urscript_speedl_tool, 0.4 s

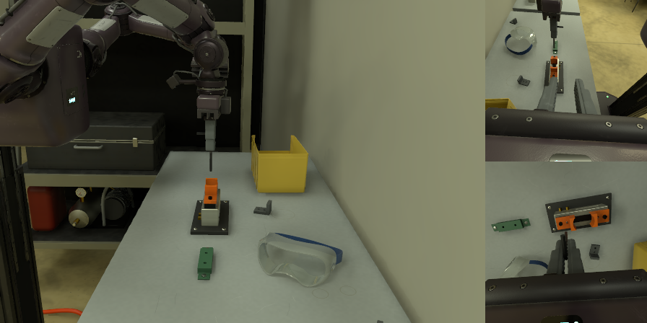R -70 252 935, -1 100 0, 5 0 100, 4. L -102 149 1218, -5 50 -87, -100 0 5, 24. Base. Camera 460, 1 30 95, 100 -2 0

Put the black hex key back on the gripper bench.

speedl(in_tool([0.004, 0.017, -0.023, -0.01, 0.00, -0.70]), a=5) # right
rq_move(255) # right
speedl(in_tool([0.000, 0.000, 0.000, 0.00, 0.00, 0.00]), a=5) # left
rq_move(198) # left
set_base([0.000, 0.000, 0.000])
